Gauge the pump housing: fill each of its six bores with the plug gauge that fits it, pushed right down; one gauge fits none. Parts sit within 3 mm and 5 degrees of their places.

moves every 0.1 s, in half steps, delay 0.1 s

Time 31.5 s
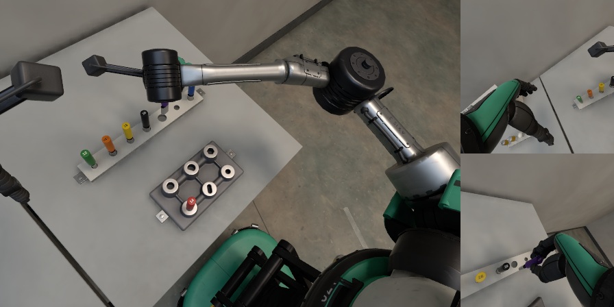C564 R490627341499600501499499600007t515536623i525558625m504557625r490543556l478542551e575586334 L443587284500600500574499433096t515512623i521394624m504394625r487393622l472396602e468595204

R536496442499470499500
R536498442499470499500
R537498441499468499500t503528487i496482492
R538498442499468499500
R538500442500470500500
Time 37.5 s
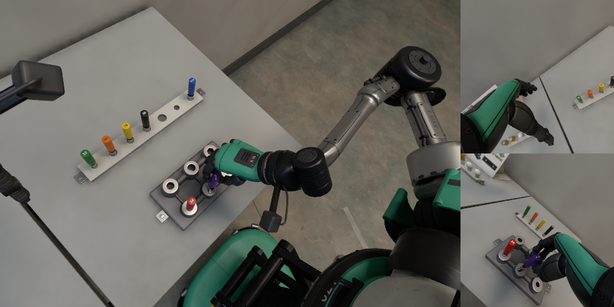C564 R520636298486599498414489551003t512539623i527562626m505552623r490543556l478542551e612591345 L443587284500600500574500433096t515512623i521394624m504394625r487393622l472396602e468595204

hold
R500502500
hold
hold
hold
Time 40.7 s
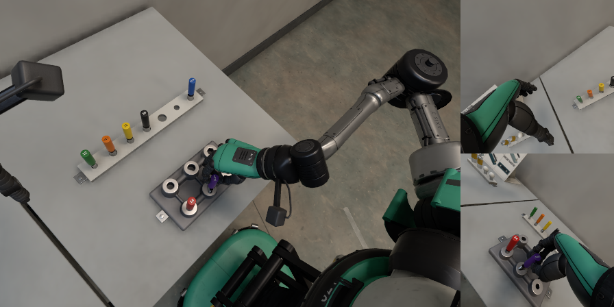C564 R520638299486599496409489539004t514538623i527562626m505553624r490543556l478542551e616592345 L443587284500600500574500433096t515512623i521394624m504394625r487393622l472396602e468595204

hold
R499502499
R499506499
R501508499
R501508499
R500508500
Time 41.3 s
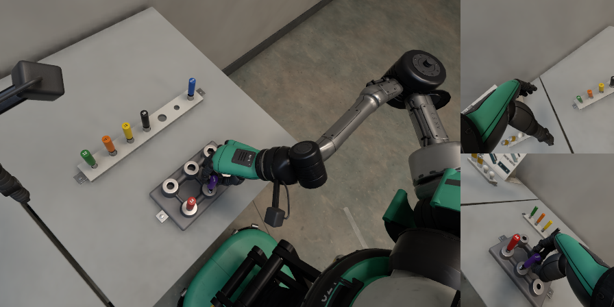C564 R520640298486599496409489539004t514538623i527562626m505553624r490543556l478542551e616593345 L443587284500600500574500433096t515512623i521394624m504394625r487393622l472396602e468595204

R500506500
R500506500
R500506500
R501506499
R501506499
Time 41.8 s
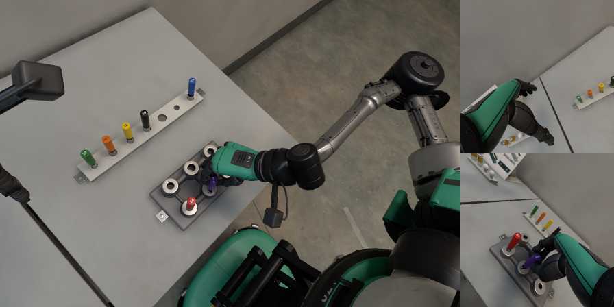C564 R520641298486599496409489539004t514538623i527562626m505553624r490543556l478542551e616594345 L443587284500600500574500433096t515512623i521394624m504394625r487393622l472396602e468595204

R500506500
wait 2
Rt504509497i497490497
Rt501503499i499496499
Rt500499500i500501500
Rt500498500i500501500m500502500
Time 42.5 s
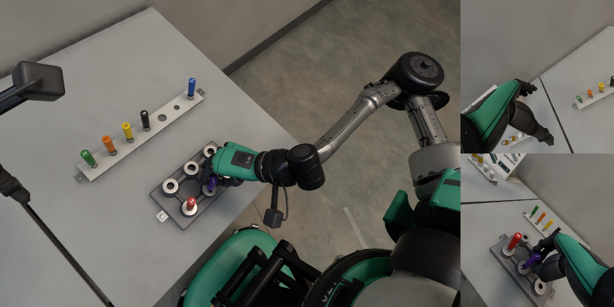C564 R520642298486599496409488539006t514538623i527564626m505553624r490543556l478542551e616594345 L443587284500600500574500433096t515512623i521394624m504394625r487393622l472396602e468595204

Rt500498500i500502500m500503500
Rt501498500i500502500m500503500
Rt501494500i499504499m500508500r500499501l500499501
R501500499t501487501i498508499m500514501r500499502l500500503
Rt501487501m501515501r500498506l500499504
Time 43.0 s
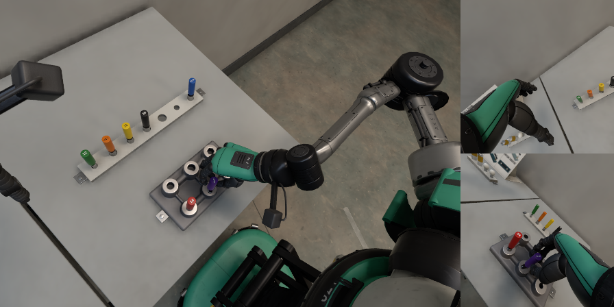C564 R520642298486599496409489539020t514530623i526569626m505563624r490542557l478541552e616594345 L443587284500600500574500433096t515512623i521394624m504394625r487393622l472396602e468595204

R500500500i498505500m501510501r500499504
Ri499501500r500497504l501497504
Ri499500500r500498503l501498503
Rr500499503l501499503
R500494500t500499501
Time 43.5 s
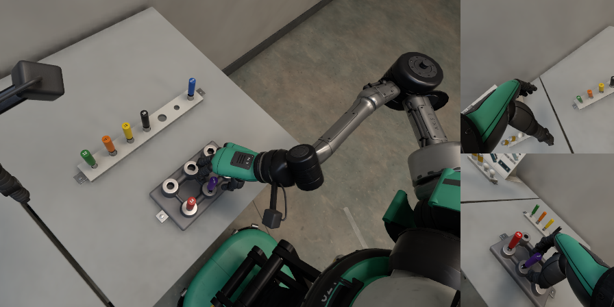C564 R520643298486599496409489539036t515521624i524573626m506573625r490539564l479539558e616594345 L443587284500600500574500433096t515512623i521394624m504394625r487393622l472396602e468595204

R500486500r500501501
R501478499r500501501l500500501
R503474500r500501501
R503468500r500500501
R501464499
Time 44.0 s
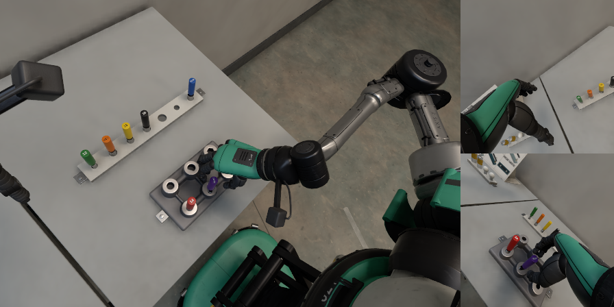C564 R521637298486599496409489539037t515520625i524573626m506573625r491540565l479539560e616592345 L443587284500600500574500433096t515512623i521394624m504394625r487393622l472396602e468595204

R501460499
R500462500
R500476500
hold
R500498500
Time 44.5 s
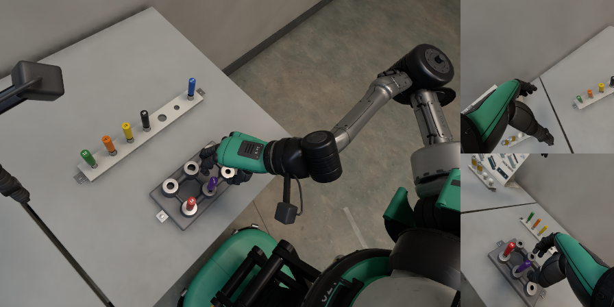C564 R521629298486599496409489539037t515520625i524573626m506573625r491540566l479539560e616589345 L443587284500600500574500433096t515512623i521394624m504394625r487393622l472396602e468595204

hold
R499500501
R493500501
R487500501500498500500
R475498503
R465496504501498499500
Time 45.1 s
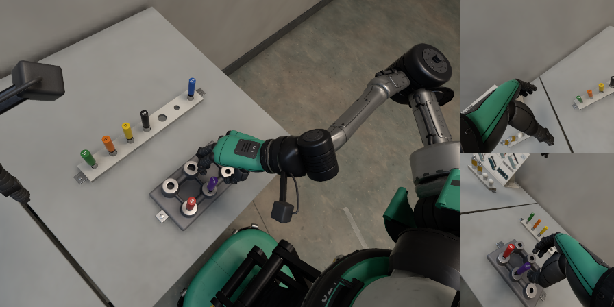C564 R518629299486599496408489539037t515520625i524573626m506573625r491540566l479539560e614589345 L443587284500600500574500433096t515512623i521394624m504394625r487393622l472396602e468595204

R455496506501498499500
R446496508501496499500
R438494511501496499500
R432494511501496499500
R431496512501496499500
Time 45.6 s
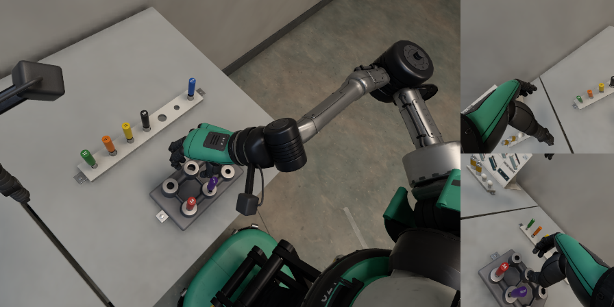C564 R502628301489599497407491535037t515520625i524573626m506573625r491540566l479539560e600588344 L443587284500600500574500433096t515512623i521394624m504394625r487393622l472396602e468595204

R431496512501496499500
R431496512501496499500
R431494512501496499500
R429496514503496500500
R428496512503496500500
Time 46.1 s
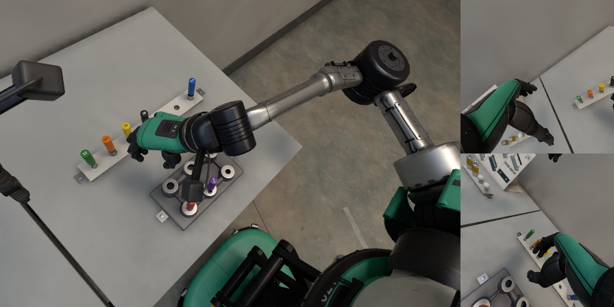C564 R483628304492600498405493531037t515521625i524573626m506573625r491540566l479539560e586588339 L443587284500600500574500433096t515512623i521394624m504394625r487393622l472396602e468595204

R429498511503496497500
R429498511503496500500
R429498511503496500500
R429498511503496500500
R429498511503496500500
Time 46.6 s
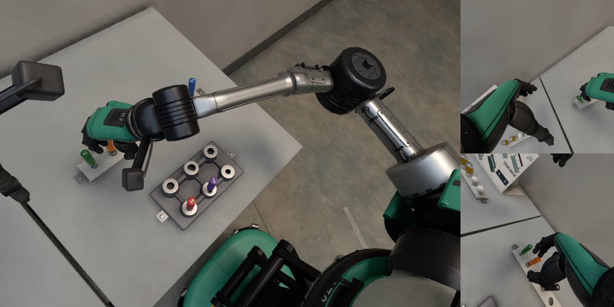C564 R466627307494600499404494528037t515521625i524573626m506573625r491540566l479539560e573587333 L443587284500600500574500433096t515512623i521394624m504394625r487393622l472396602e468595204

R431502512503496500500
R441512511503496500500
R453524507503496500500
R473534504
R490536504
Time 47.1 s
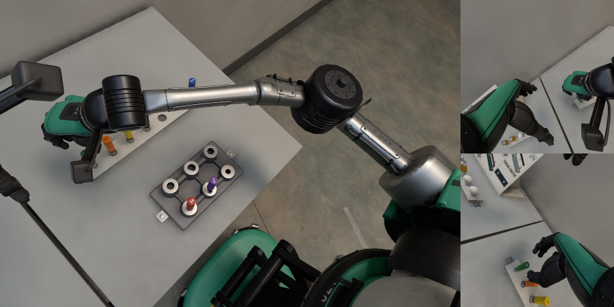C564 R450632309496600501403495524037t515521625i524573626m506573625r491540566l479539560e559589321 L443587284500600500574500433096t515512623i521394624m504394625r487393622l472396602e468595204

R500530503
R501518501
R500508500
hold
hold
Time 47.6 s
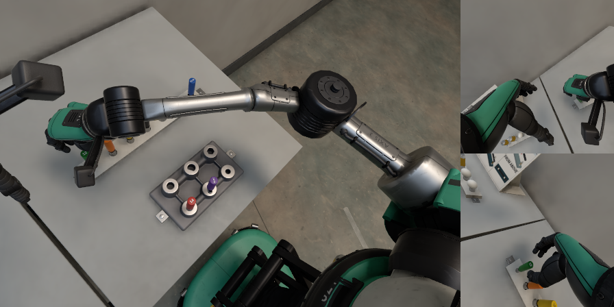C564 R450637309495600501403495524037t515521625i524573626m506573625r491540566l479539560e559591321 L443587284500600500574500433096t515512623i521394624m504394625r487393622l472396602e468595204

hold
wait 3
R503504497t500503499i500499499
R506510497t500508498i500496499m500498499r499501499l500500499
R506518497t500502499i500499500m500500501r499500500l501500500
R501524499t500506499i499497500m500498500r500500499l500500499
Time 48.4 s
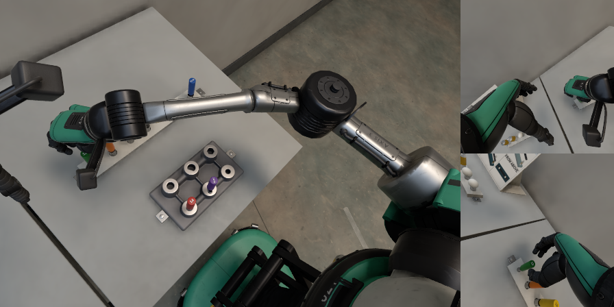C564 R450639309495600501403495524030t515526623i524571625m506572625r490540565l479539559e560592321 L443587284500600500574500433096t515512623i521394624m504394625r487393622l472396602e468595204

R499526499t501510498i499495499m500495499r500500497l500500498
R500524500t501513497i499494499m500493498l501500497
R500520500t500494502i501502501m500501501r500500502l500500501
R500516500i501504501r500500502l500500502
R500512500t499489502r500500502
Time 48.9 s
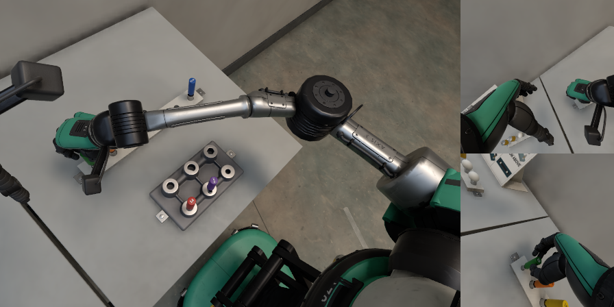C564 R450645309495600501403495524023t516530623i523568625m506568625r490540564l479539558e560595321 L443587284500600500574500433096t515512623i521394624m504394625r487393622l472396602e468595204

Rm500501500r500500501
R501502499
hold
hold
hold
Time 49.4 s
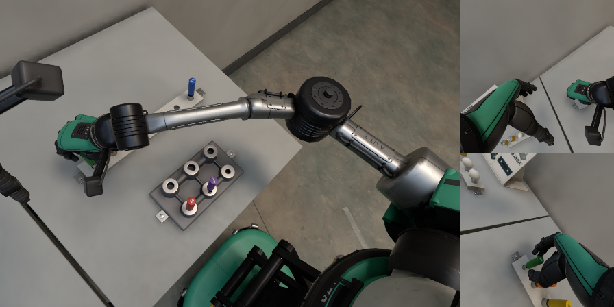C564 R450646309495600501403495524032t515523624i524570625m506571625r490540566l478539559e560595321 L443587284500600500574500433096t515512623i521394624m504394625r487393622l472396602e468595204

hold
hold
Rt500505500i500495500m500494500
Rt500511500i500490500m500489500
Rt500511500i500489500m500488500
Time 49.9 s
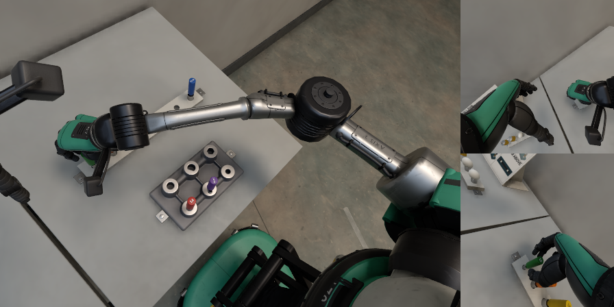C564 R450646309495600501403495524023t515528624i524566625m506565625r490540566l478539559e560595321 L443587284500600500574500433096t515512623i521394624m504394625r487393622l472396602e468595204

Rt500502500i500499500m500498500
Rt501511496i499495498m500495497r500501499l501500499
Rt502523491i498491496m499490494r500500497l501500497
Rt503528488i498486495m499486493
Ri498489496m499485493r500500497l501500497
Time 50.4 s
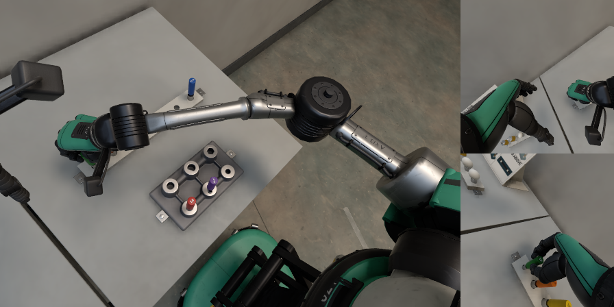C564 R450646309495600501403495524008t516536623i523558624m506561625r490540563l479539557e560595321 L443587284500600500574500433096t515512623i521394624m504394625r487393622l472396602e468595204

Rt502525489i498489496m499483492r500500497l501501497
Rt501518493i498494498m500486494
Rt500516494i499495498m500487494r500500497l500500498
Rt500516494m500488495l500500498
Rt500515494r500501497
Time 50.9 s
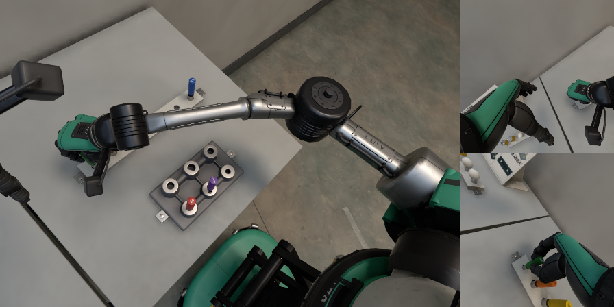C564 R450646309495600501403495524008t516536623i523557624m505561625r490540559l479540553e560595321 L443587284500600500574500433096t515512623i521394624m504394625r487393622l472396602e468595204

hold
Rt500514495l500501499
R500496500
R500492500t499515494r499501499l500501499
R500484500t499517494i499494498m501487494l500501499
R501476501
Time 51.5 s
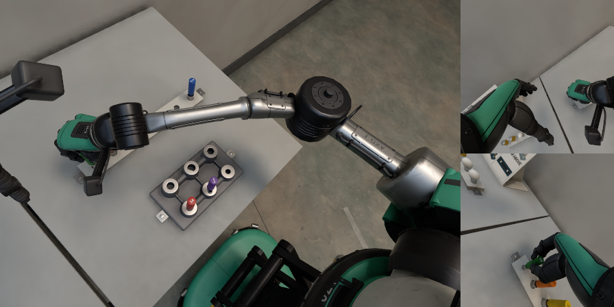C564 R450645309495600501403495524008t516536623i523557624m505561625r490541557l479541551e560595321 L443587284500600500574500433096t515512623i521394624m504394625r487393622l472396602e468595204

R501466501r500502499
R501458499
R503450500
R506440500t500517494i499496499m499488495
R521444499499498499500t500516494
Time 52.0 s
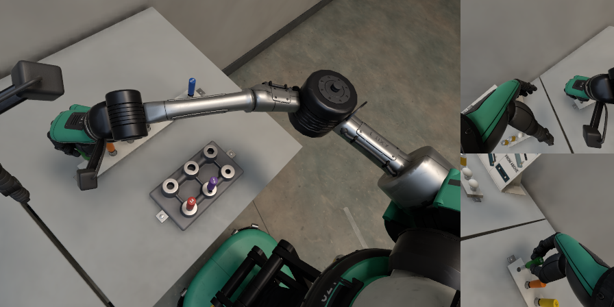C564 R450636309495600501403495524008t515535623i523556623m507561625r490543556l478542551e560591321 L443587284500600500574500433096t515512623i521394624m504394625r487393622l472396602e468595204

R545454497499496499500
R564470499500496500500
R571484500500496500500t500518493i499495498m499486494
R574496497499494499500t500520492i498494497m499485493
R575500499499494499500t500521492i498493497
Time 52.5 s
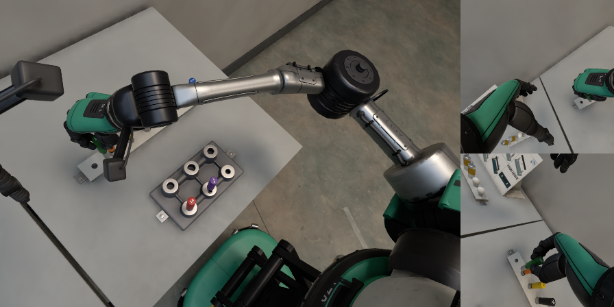C564 R465626309494600501402494521008t515536623i524556624m507561625r490543556l478542551e573586333 L443587284500600500574500433096t515512623i521394624m504394625r487393622l472396602e468595204

R575502499499494499500m499484493
R574502497499494499500
R574502497499494499500t501521492
R575502496499494499500
R575502496499494499500
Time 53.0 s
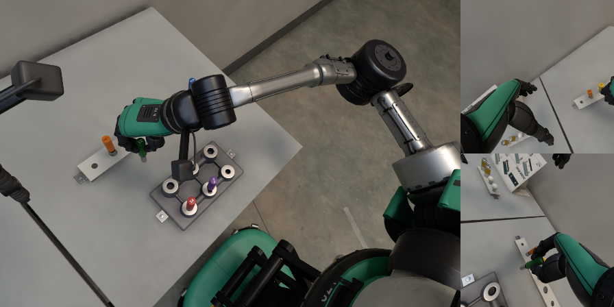C564 R482626309494600501401494516008t514535623i523556623m507561626r490543556l478542551e587587340 L443587284500600500574500433096t515512623i521394624m504394625r487393622l472396602e468595204

R575502499499494499500t502520493i499495499
R574500500499494499500t502519493
R571498497499494499500m498485493
R569498496500494497500t501518493m498487494
R569500499500494497500t501517494i499496498
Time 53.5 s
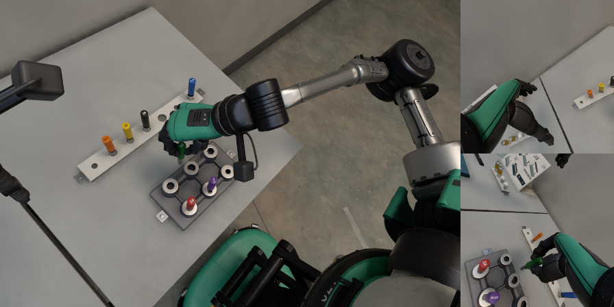C564 R504626309494600500401494510008t515535624i523556624m507561626r490543556l478542551e609588345 L443587284500600500574500433096t515512623i521394624m504394625r487393622l472396602e468595204

R572502502499494499500t501515495m499486494
R574502500499494499500i499497499
R572502499499494499500
R568506500499494499500
R554516500
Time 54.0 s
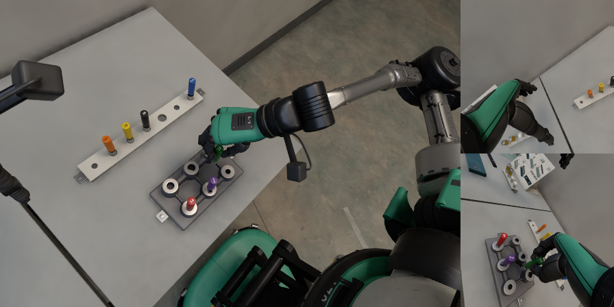C564 R521626309495600499400495506008t515535624i523556624m506561626r490543556l478542551e625589344 L443587284500600500574500433096t515512623i521394624m504394625r487393622l472396602e468595204

R534528500m500487494
R517534500t500509497i500499499m500490495
R504534499500498500500
R500526497
R500516497t500511497
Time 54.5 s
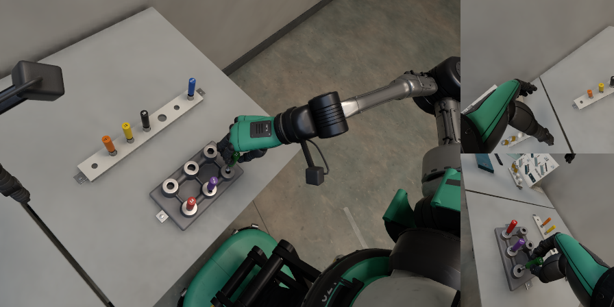C564 R530634309495600499400495503009t515534624i524556624m507560625r490543556l478542551e635591342 L443587284500600500574500433096t515512623i521394624m504394625r487393622l472396602e468595204

R501506499t500513496i499498500
R500502500m499490495
Ri499497499
hold
hold
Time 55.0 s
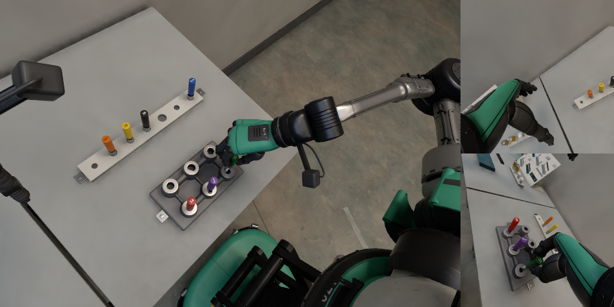C564 R530636309495600499400495503009t515534624i523556624m506560625r490543556l478542551e635592342 L443587284500600500574500433096t515512623i521394624m504394625r487393622l472396602e468595204

hold
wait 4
R503498500499500499500
R503498500497500497500
R503498500499500496500
R501500499499500496500
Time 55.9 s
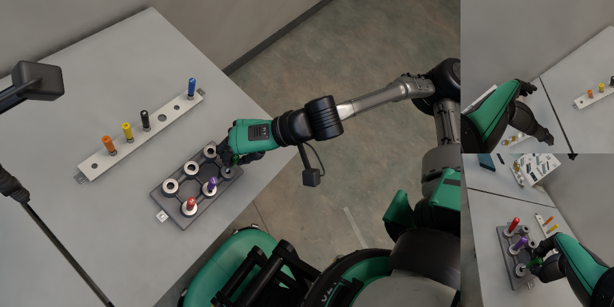C564 R530635309496600498400496503009t515534624i523556624m506560625r490543556l478542551e635591342 L443587284500600500574500433096t515512623i521394624m504394625r487393622l472396602e468595204

R501500499497500497500
R501498499497500497500
hold
hold
hold
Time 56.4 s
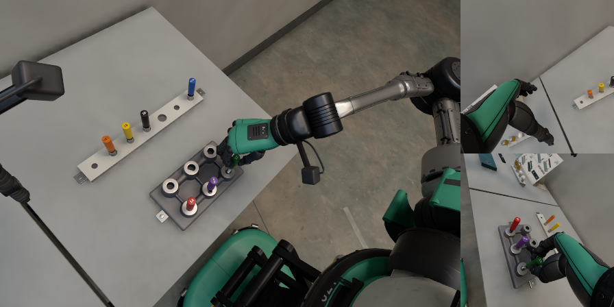C564 R530635308499600496400499503009t515534624i523556624m506560625r490543556l478542551e634591342 L443587284500600500574500433096t515512623i521394624m504394625r487393622l472396602e468595204

hold
Rt499513496m500490496
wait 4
R500500500
R500502500
hold
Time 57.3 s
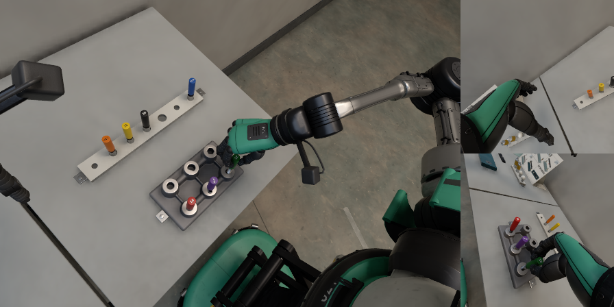C564 R530635309499600496400499503009t515534624i523556624m506560625r490543556l478542551e634591342 L443587284500600500574500433096t515512623i521394624m504394625r487393622l472396602e468595204

hold
R500500500
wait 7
R500500500
hold
R500502500e500492500
hold
